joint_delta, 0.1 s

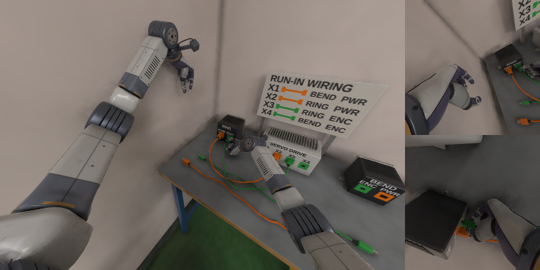R joints 54 -2 -33 49 42 -52 154, 788 48 49, 70 71 -8, -3 -8 -100, 4, tips 16 34 124, 16 60 126, 6 45 63, -10 43 56, -22 42 51. L joints 92 26 -42 58 52 -95 10, 718 264 366, 0 0 -100, -99 14 0, 23, tips 15 -21 125, 15 -73 126, 6 -44 74, -10 -40 66, -21 -39 59. Torso joints 689. Base. Head 16 36. Camera 134 24 556, 78 22 -59, 28 -96 0

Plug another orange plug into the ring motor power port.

R504498501493501503497496t505536482i508462479m500500500r500500500l500500500 L500499500499500501499500t500500500i500500500m500500499l500500500 B500500500
